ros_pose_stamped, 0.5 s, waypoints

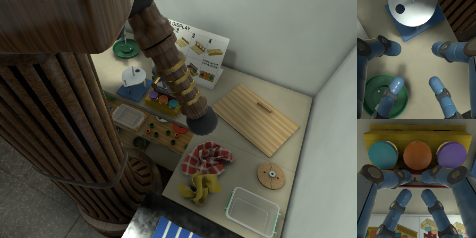R 364 -266 109, 4 -3 -100, 87 49 2, 31, tips 0 -25 179, 25 0 179, 0 25 179, -25 0 179. L 538 66 239, -30 -31 -90, -95 3 31, 72, tips 0 46 179, 46 0 179, 0 -45 179, -46 0 178. Base. Camera -476 -468 1099, 55 8 -83, 19 -98 3
right_pose: {position: {x: 0.3637, y: -0.2658, z: 0.1093}, orientation: {x: 0.504, y: 0.863, z: -0.001, w: 0.024}}
right_gripper: {position: 0.0308}
right_thumb: {thumb_x: 0.0000, thumb_y: -0.0253, thumb_z: 0.1787}
right_index: {index_x: 0.0246, index_y: 0.0003, index_z: 0.1790}
right_middle: {middle_x: 0.0002, middle_y: 0.0251, middle_z: 0.1786}
right_ring: {ring_x: -0.0253, ring_y: -0.0002, ring_z: 0.1790}
left_pose: {position: {x: 0.5376, y: 0.0658, z: 0.2389}, orientation: {x: 0.696, y: -0.682, z: 0.001, w: 0.225}}
left_gripper: {position: 0.0721}
left_thumb: {thumb_x: 0.0000, thumb_y: 0.0462, thumb_z: 0.1789}
left_index: {index_x: 0.0461, index_y: 0.0000, index_z: 0.1786}
left_middle: {middle_x: 0.0001, middle_y: -0.0455, middle_z: 0.1786}
left_ring: {ring_x: -0.0456, ring_y: 0.0001, ring_z: 0.1784}
base: {forward: 0.0000, left: 0.0000, turn_left: 0.000}

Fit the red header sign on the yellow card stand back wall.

right_pose: {position: {x: 0.3641, y: -0.2662, z: 0.1832}, orientation: {x: 0.504, y: 0.863, z: -0.001, w: 0.024}}
right_gripper: {position: 0.0495}
right_thumb: {thumb_x: 0.0000, thumb_y: -0.0340, thumb_z: 0.1787}
right_index: {index_x: 0.0343, index_y: 0.0003, index_z: 0.1790}
right_middle: {middle_x: 0.0002, middle_y: 0.0343, middle_z: 0.1786}
right_ring: {ring_x: -0.0339, ring_y: -0.0002, ring_z: 0.1790}
left_pose: {position: {x: 0.5374, y: 0.0658, z: 0.2389}, orientation: {x: 0.696, y: -0.682, z: 0.002, w: 0.225}}
left_gripper: {position: 0.0719}
left_thumb: {thumb_x: 0.0000, thumb_y: 0.0458, thumb_z: 0.1787}
left_index: {index_x: 0.0462, index_y: 0.0000, index_z: 0.1786}
left_middle: {middle_x: 0.0001, middle_y: -0.0453, middle_z: 0.1786}
left_ring: {ring_x: -0.0452, ring_y: 0.0002, ring_z: 0.1784}
base: {forward: -0.0001, left: 0.0000, turn_left: 0.001}
